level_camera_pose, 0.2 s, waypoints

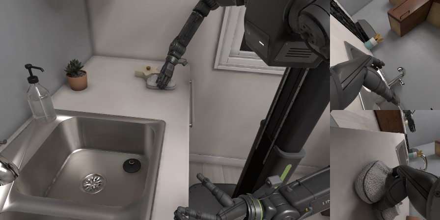R 13 541 999, -47 88 1, -1 0 -100, 64, tips 13 -2 104, 18 74 105, 4 75 105, -11 76 102, -23 67 91. L 77 399 267, -85 -17 50, 50 3 86, 81, tips 13 10 103, 18 -89 104, 3 -89 105, -11 -90 102, -24 -88 86. Base. Camera 1472, 3 58 82, 100 -5 0
R503635500453588501499500400064t500500500i500500500m500500500r500500500l500500500 L519600317415483550550503586081t500500500i500500500m500500500r500500500l500500500 B500500500

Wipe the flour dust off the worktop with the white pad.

R502635495453588500499500400049t500510501i500494500m500497500r500499500
